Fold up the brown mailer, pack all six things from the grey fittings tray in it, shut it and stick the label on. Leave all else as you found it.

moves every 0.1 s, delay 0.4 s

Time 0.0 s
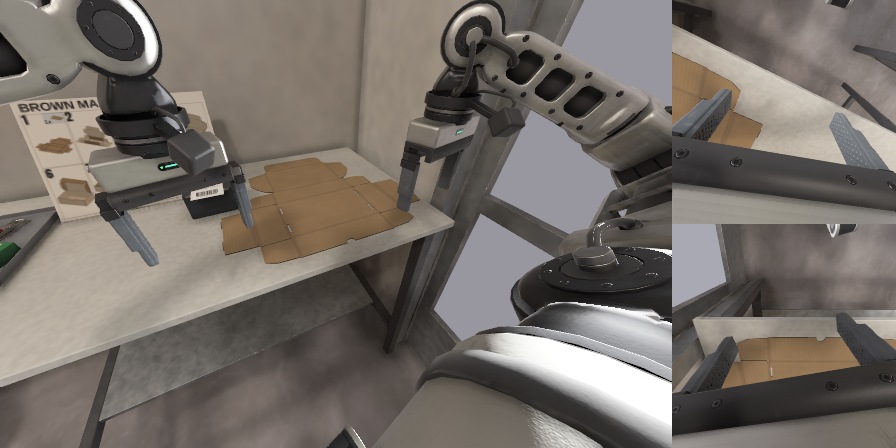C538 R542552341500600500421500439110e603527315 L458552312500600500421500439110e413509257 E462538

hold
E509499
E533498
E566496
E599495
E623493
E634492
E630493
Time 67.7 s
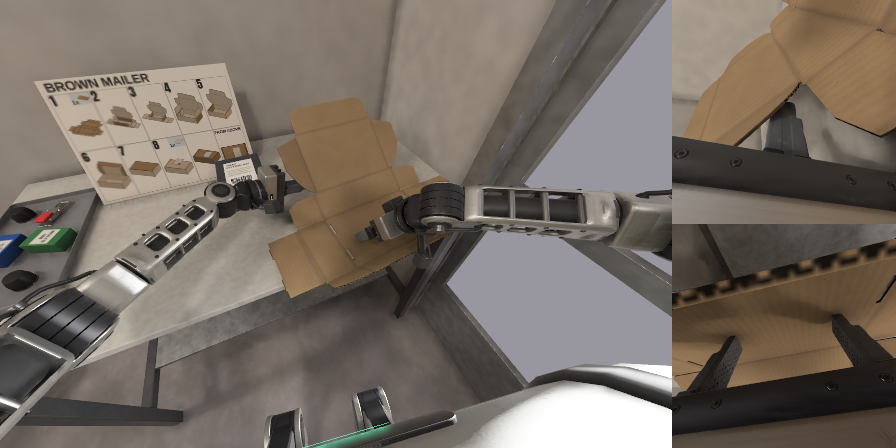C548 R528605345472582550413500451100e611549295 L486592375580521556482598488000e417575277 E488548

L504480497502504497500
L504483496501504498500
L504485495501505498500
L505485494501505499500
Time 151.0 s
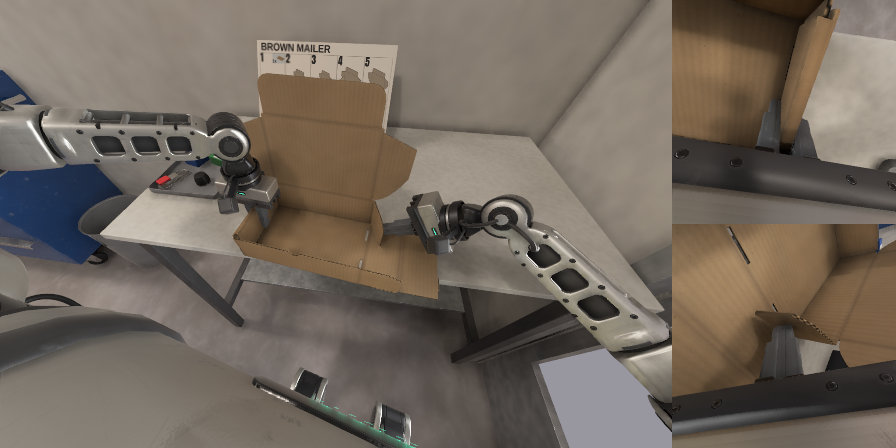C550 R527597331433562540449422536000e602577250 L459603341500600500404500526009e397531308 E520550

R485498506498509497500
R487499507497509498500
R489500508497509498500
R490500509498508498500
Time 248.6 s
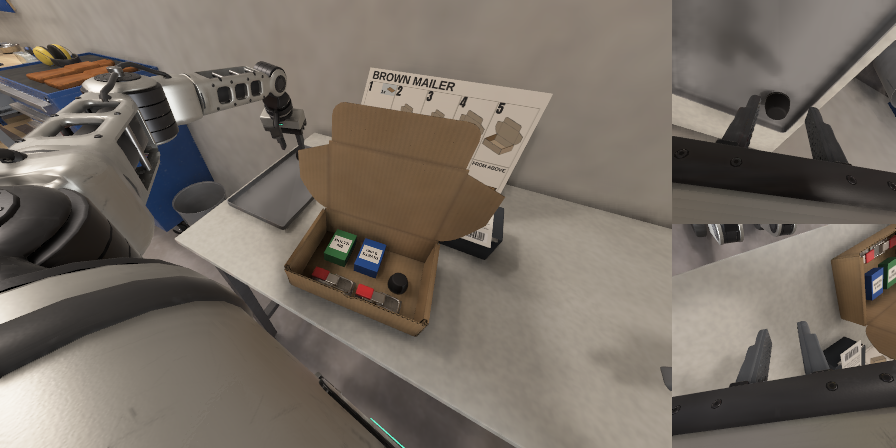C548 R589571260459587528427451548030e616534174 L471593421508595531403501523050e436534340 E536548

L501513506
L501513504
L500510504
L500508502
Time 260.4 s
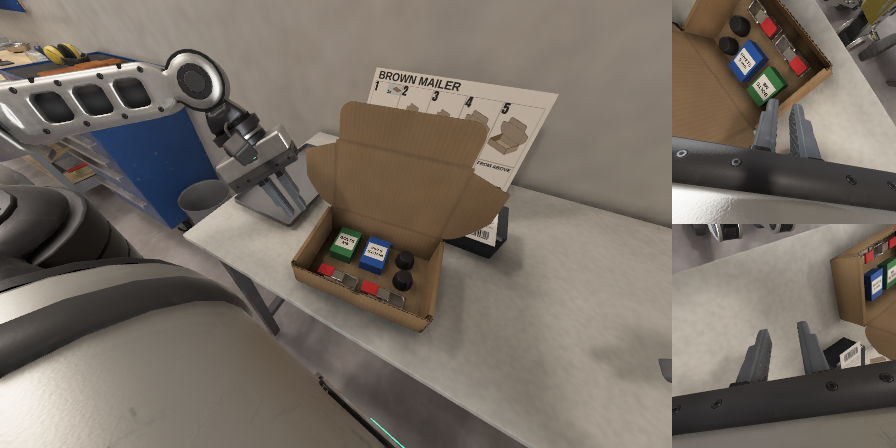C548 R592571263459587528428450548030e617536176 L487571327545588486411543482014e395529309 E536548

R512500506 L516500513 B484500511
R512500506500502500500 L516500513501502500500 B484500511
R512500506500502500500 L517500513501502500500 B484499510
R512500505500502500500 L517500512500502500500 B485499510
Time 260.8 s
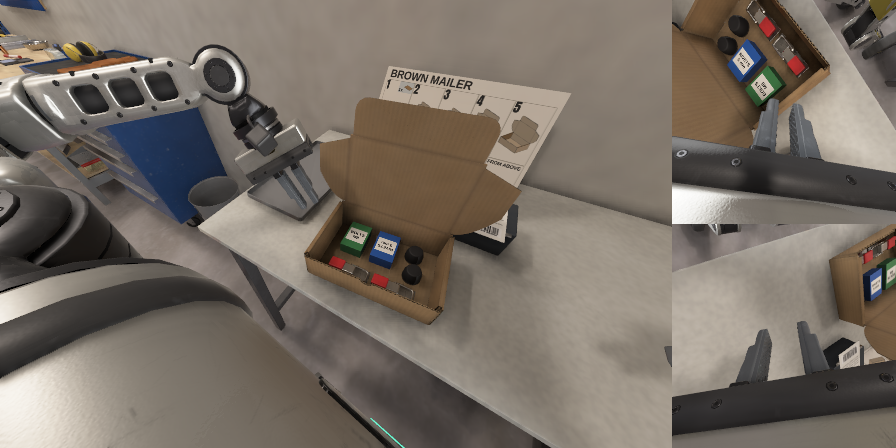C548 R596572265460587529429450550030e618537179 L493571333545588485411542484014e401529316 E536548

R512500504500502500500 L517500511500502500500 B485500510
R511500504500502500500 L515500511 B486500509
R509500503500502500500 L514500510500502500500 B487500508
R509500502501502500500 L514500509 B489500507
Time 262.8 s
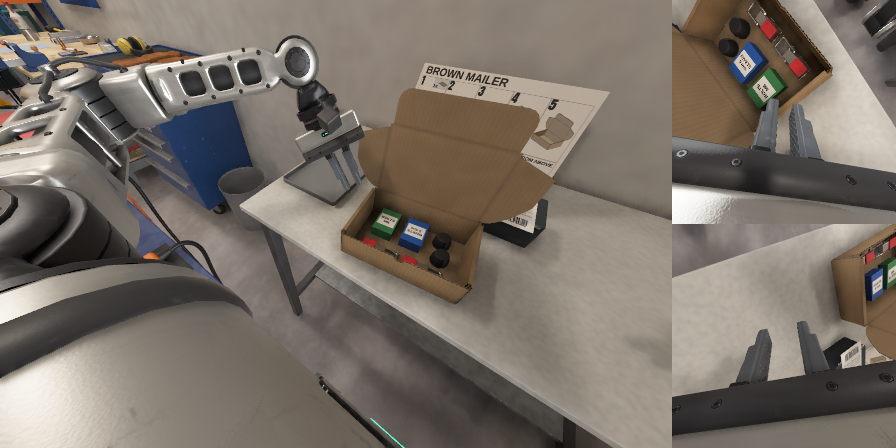C548 R609571269462587532435450557030e619538182 L512571345543588480410542490014e420531333 E536548

R494488524492510508500 L493492516486491498503
R493488526492511509500 L494492517485491498500
R493487527492512510500 L494491517484490498500
R492487528492512511500 L495491518484490498500
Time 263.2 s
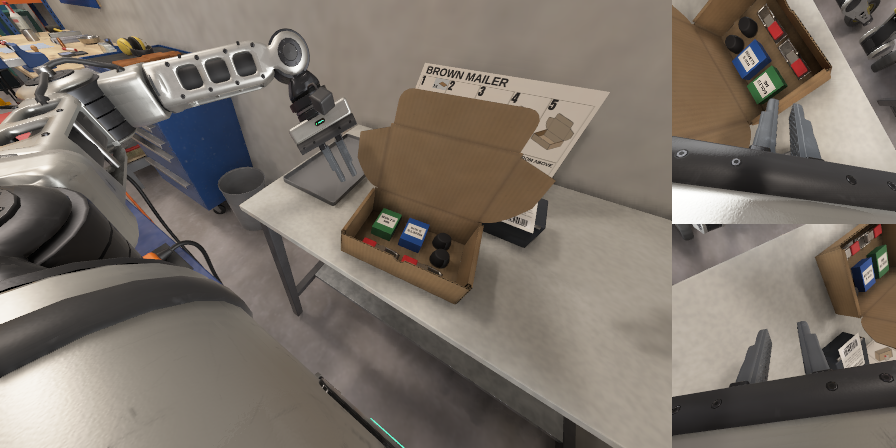C548 R607567276457585530447449568030e621539191 L509568350548583471413542475014e419531333 E536548

R491487528492512511500 L496492518484490498503
R491487529492513511500 L497492517484491497503
R491487529491513511500 L499491515485491497495
R491488528491512510500 L501492514486491498500
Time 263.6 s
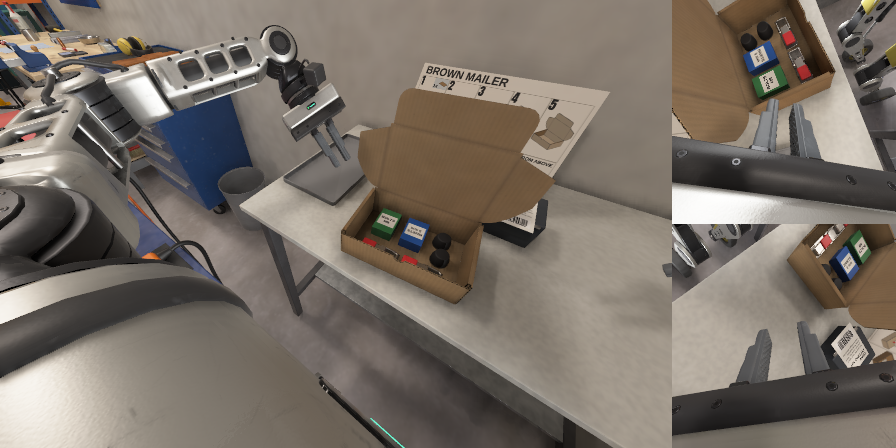C548 R604562288449582528467452581030e622540205 L506564357555573460419536453014e420532334 E536548

R491488527492512510500 L503493514487492499500
R491490526493511509500 L505494515486492498500
R492492525493511509500 L507494516485491498500
R492493524493510508500 L508495517485490498500
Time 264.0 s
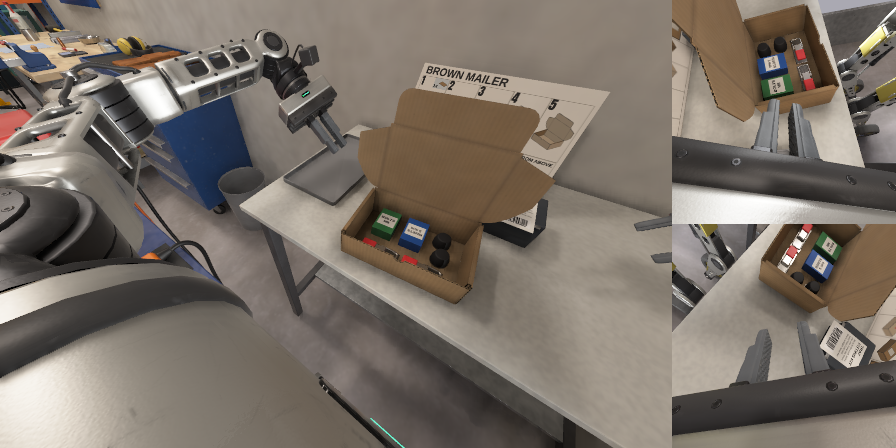C548 R600556300442576527490460591030e621538218 L506561364563561453428525436012e424533335 E536548

R492494522493510508500 L509495517485491497503
R492495520493510508500 L509495517486491497500
R493495520493510509500 L509495516487492498496
R493494521493511509500 L509495514489493499500e516508505
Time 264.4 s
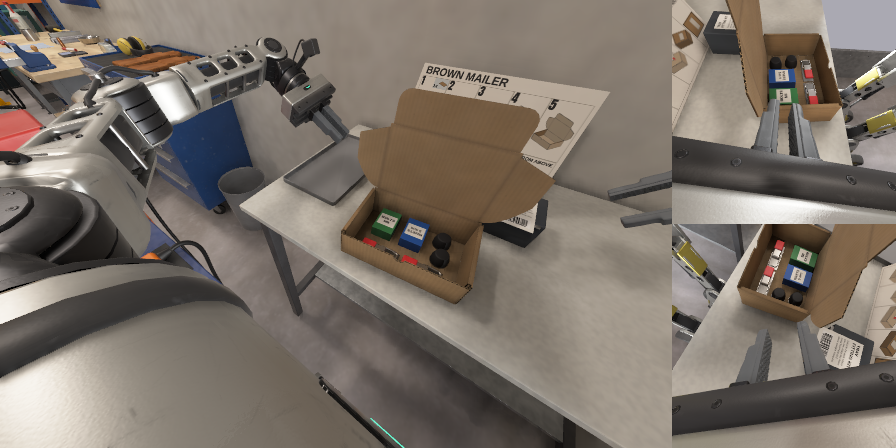C548 R597553311436571529510471595030e618537228 L508558371571549450437512423012e430534338 E536548

R493494522493511509503 L509497513492495499500
R493495522493510509500 L508500511496497499500
R493496521493510508496 L508501508
R493496519494510507500 L509502504
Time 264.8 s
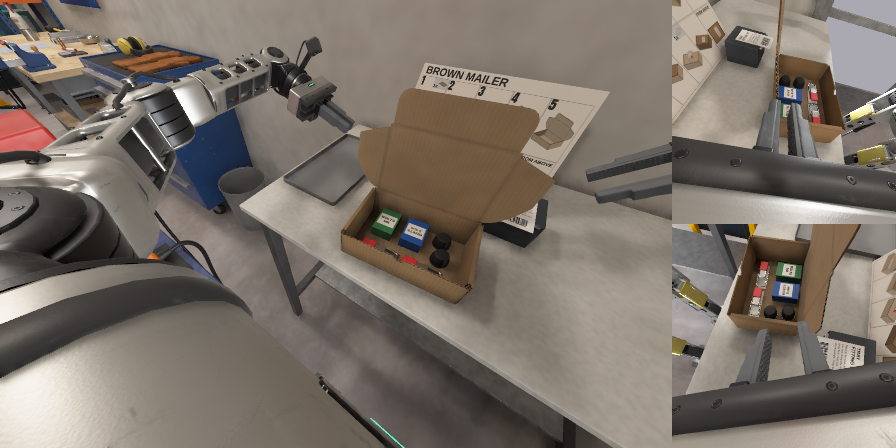C548 R594550320432566532528483595030e615536236 L512556378578537450447498415010e437537341 E536548

R492496518495509507500 L510503502500500500500
R491497516496507506500 L510503499e507506501
R489498514497505505500 L510504497
R488499512498503503500 L511505494
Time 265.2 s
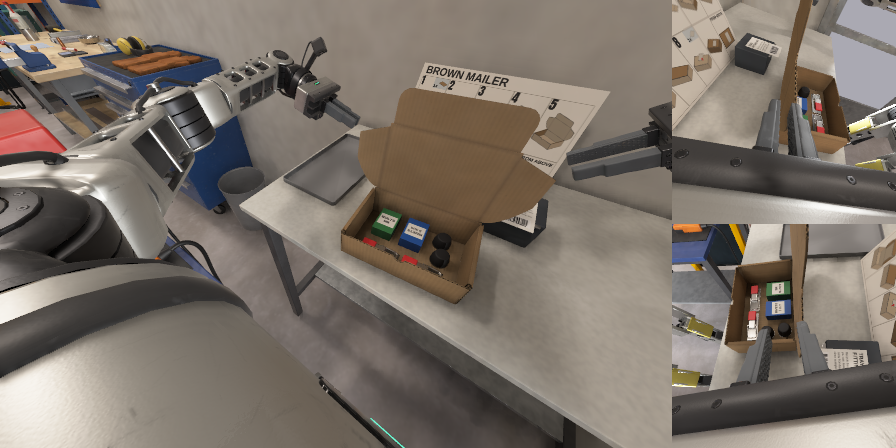C548 R591548329429561535543497590029e612535242 L516556381580534451449495414010e443538342 E536548

R488501510499502501503 L513504493e500508499
R487504509 L511504493
R486507509500500500496 L508503495
R485509509 L504501497
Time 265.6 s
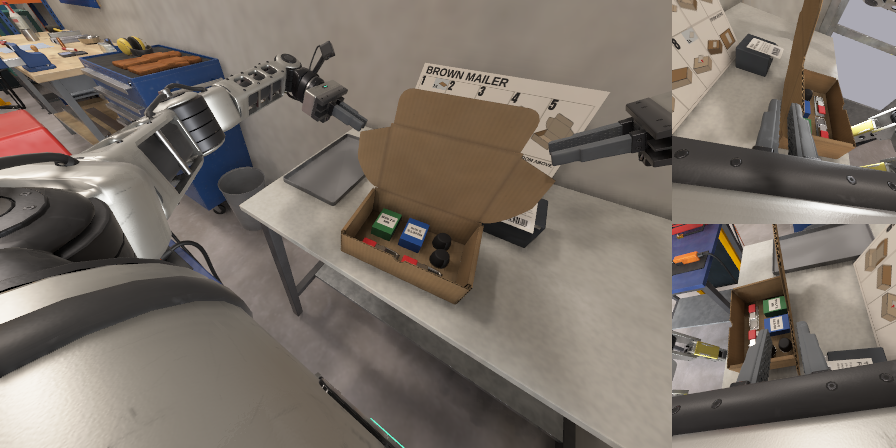C548 R586547335427557538550505587029e609535247 L520558380580534451449495414010e445540342 E536548

R485511508
R487512507 L500500500
R489512506
R491510504
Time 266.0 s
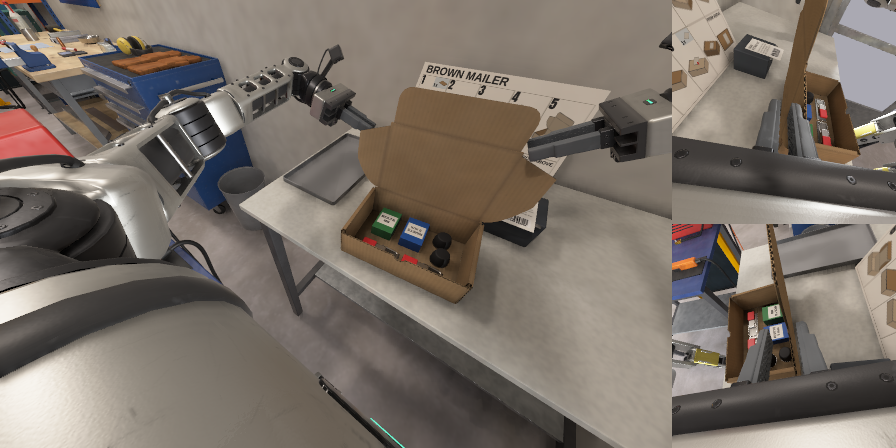C548 R580549339428557538550506586028e607536249 L524558378580534451449495414010e445542342 E536548

R493507502e500501499
R497504501
hold
hold
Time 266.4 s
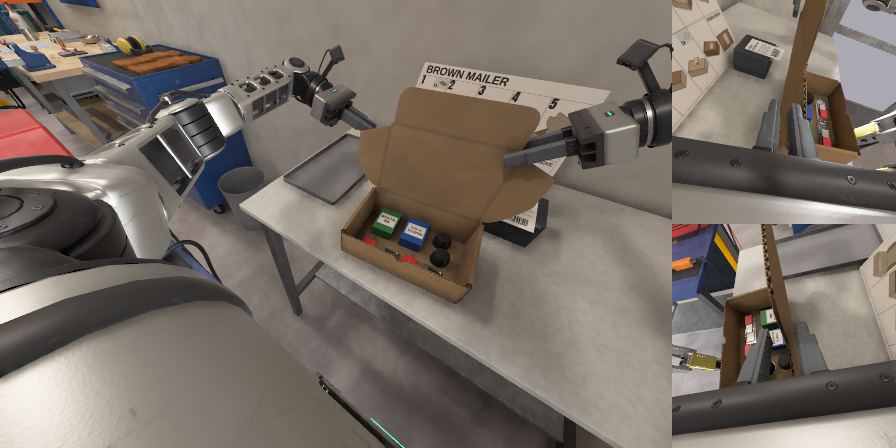C548 R575554342428557538550506586028e605538251 L524559378580534451449495414010e444542342 E536548

hold
R500500500500500500472
hold
hold
hold
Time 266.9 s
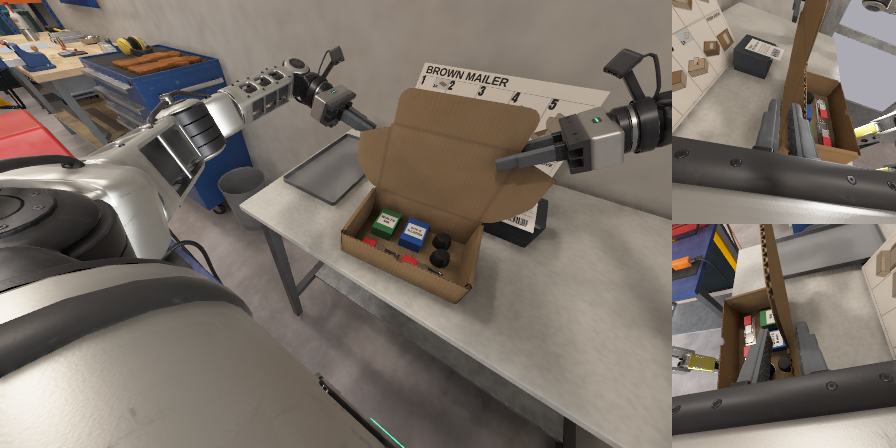C548 R575556342428557538550506586028e605538251 L524559378580534451449495414010e444542342 E536548

hold
hold
L499500498500500500505
L498500496500500500511
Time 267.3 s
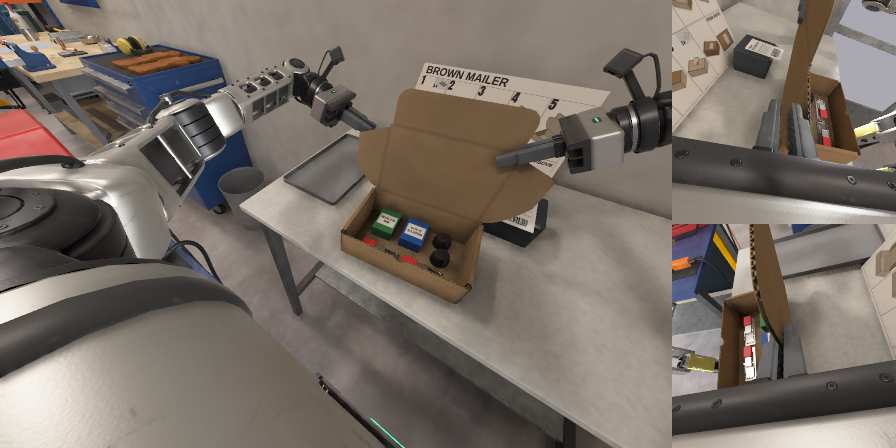C548 R575556342428557539551506586003e606538250 L524559378580534451449495414010e444542342 E536548

L497500493
L497500491500500500508
L497500490
L498500490499500500508
L501500489
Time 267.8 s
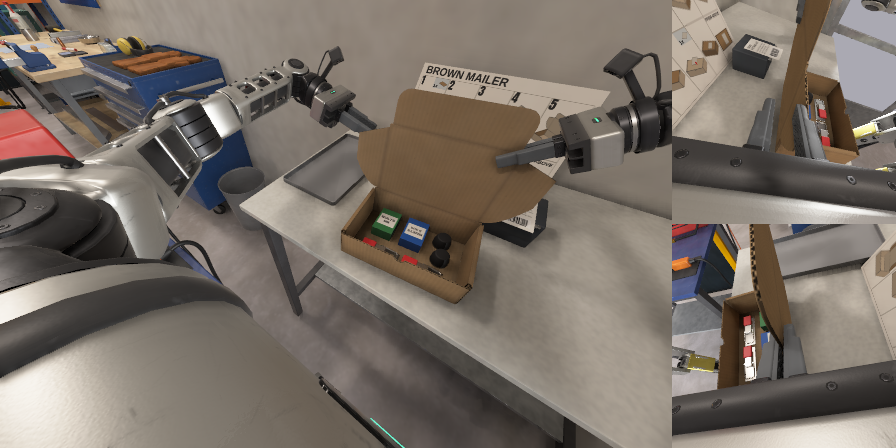C548 R575556342428557539551506586003e606538250 L523559376580534451449495414021e442543341 E536548

L503499488500501500507
L506499488
L508500488500500500505
L510500489
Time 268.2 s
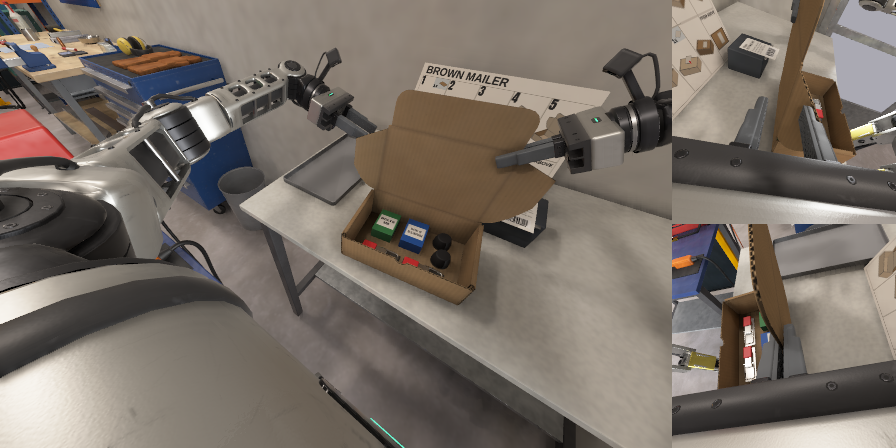C548 R574556342427557537549506587003e605538251 L522559372580534451450494414036e437543340 E536548

L511500490500500500503
L513500491
L513500491500500500496
L512500492
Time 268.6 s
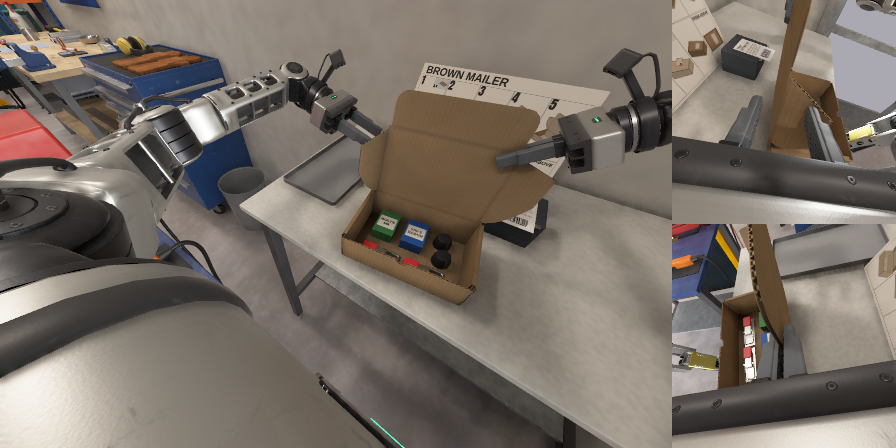C548 R575556342427557537549506587003e605538251 L525559368580534451450494414047e435544339 E536548

L512500493500500500495
L512500493
L512500494500500500494
L511500495
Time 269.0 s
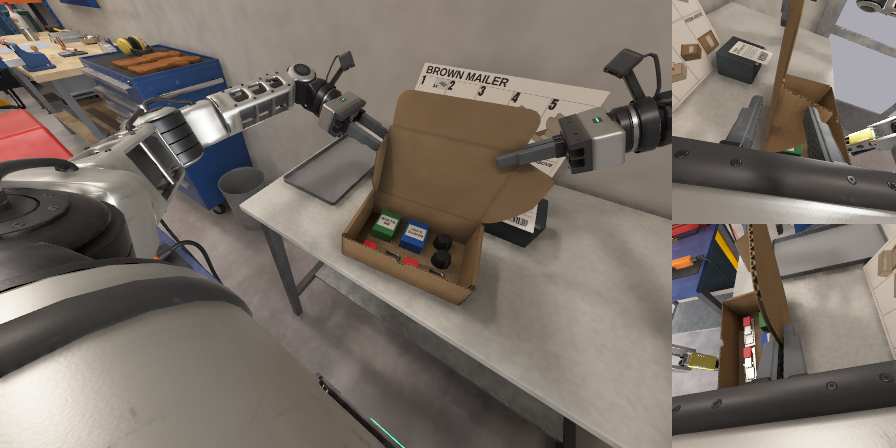C548 R575556342427557538549506587003e605538251 L530559364580534451450495414046e436544339 E536548

L509500497500500500493
L508500498
L506500499
hold
